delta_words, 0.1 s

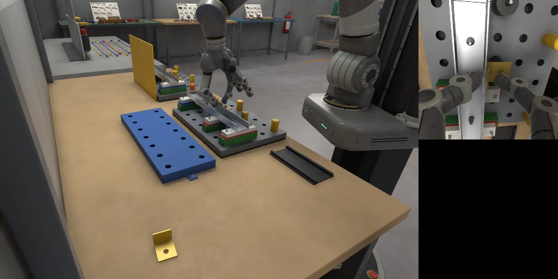R 44 314 853, 11 99 7, 86 -14 50, 17, tips 0 -22 176, 30 107 170, 0 19 178, -30 108 170. Base. Camera 1282, 1 48 87, 100 -3 0

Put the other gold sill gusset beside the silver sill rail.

R right 0 open 5t500498500i500514490m500501500r500513490 B500500500
